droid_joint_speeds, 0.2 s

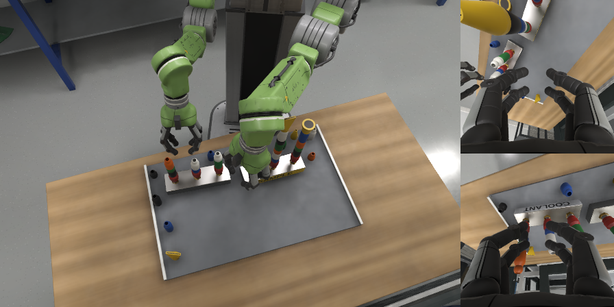R joints 5 -33 65 90 138 128 33, 472 -214 156, 33 4 -94, -14 99 -1, 28, tips 18 -22 147, 18 22 147, -18 22 146, -18 -22 146. L joints -24 23 67 22 57 -139 -56, 573 -39 235, 2 -8 -100, 70 71 -4, 28, tips 18 22 146, 18 -22 146, -18 -22 146, -18 22 146. Torso joints 763. Base. Camera 902 -55 992, -45 -2 -89, -8 100 1

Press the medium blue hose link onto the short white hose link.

[-0.54, -0.22, -0.62, 0.61, 0.27, -0.77, 1.00, 0.78, 0.000, 0.000, 0.000, 0.000, 0.000, 0.000, 0.000, 0.000, 0.000, 0.000, 0.000, 0.000, 0.37, -0.39, 0.14, 0.31, 0.14, -0.10, -0.74, 0.78, 0.000, 0.000, 0.000, 0.000, 0.000, 0.000, 0.000, 0.000, 0.000, 0.000, 0.000, 0.000, 0.000, 0.000, 0.000, 0.00]
